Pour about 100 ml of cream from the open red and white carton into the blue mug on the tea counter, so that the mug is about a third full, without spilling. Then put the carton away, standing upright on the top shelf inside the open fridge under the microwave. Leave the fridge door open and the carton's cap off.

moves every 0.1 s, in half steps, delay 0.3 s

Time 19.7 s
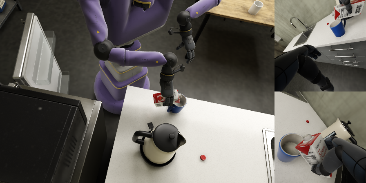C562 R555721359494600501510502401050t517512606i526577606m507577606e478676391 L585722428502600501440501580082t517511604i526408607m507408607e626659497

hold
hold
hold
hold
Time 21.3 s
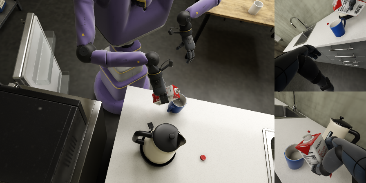C562 R553717361537593505511501401050t517512606i526577606m507577606e459682390 L585722428502600501440501580082t517511604i526408607m507408607e626659497

R443482510503502463500 L499496503
R420498518502504466500
R404512526502504471500
R398522531502504475500
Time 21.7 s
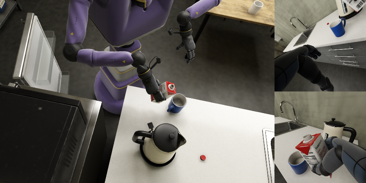C562 R547711361561579507511501401050t517512606i526577606m507577606e444684391 L585722428502600501440500580082t517511604i526408607m507408607e626659497

R399524530500504480500
R404526530500504485500e409470545
R409524528500504485500e421462540
R417522526502504486500
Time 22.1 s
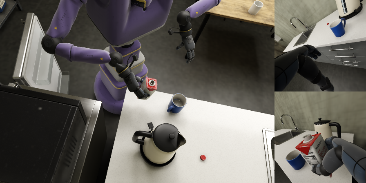C562 R527714366576565506508500400050t516512606i526577606m507577606e420684400 L585721428502600501440501580082t517511604i526408607m507408607e626659497

R426522525501504487500
R432520524501504488500
R433520526500506489500
R435520527500506489500
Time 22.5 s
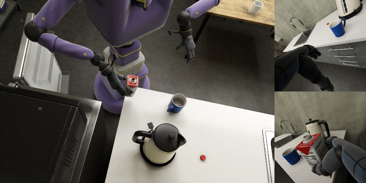C562 R508719371583556504505500400049t516512606i526577606m507577606e402677410 L585722428502600501440500580082t517511604i526408607m507408607e626660497

R434522528500508491500e467514578
R426522531500512491500e470528610
R418524537499516492500e482546651
R411528542499522494500
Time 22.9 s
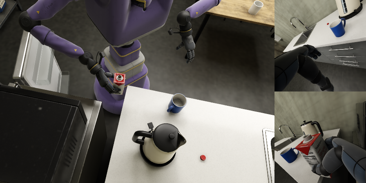C562 R492725377588548500500500400049t516512606i526577606m507577606e390677428 L585721428502600501440501580082t517511604i526408607m507408607e626659497

R410528545498526496500
R413530546499528498500
R414530547499532498500
R413530550499534498500e581524650
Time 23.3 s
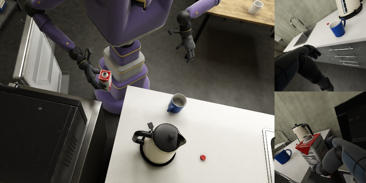C562 R476730384589544489488500401049t516512606i526577606m507577606e388684453 L585721428502600501440501580082t517511604i526408607m507408607e626659497

R408530550500536500500
R406526544500536500500
R407526542500536500500
R406526540499538498500
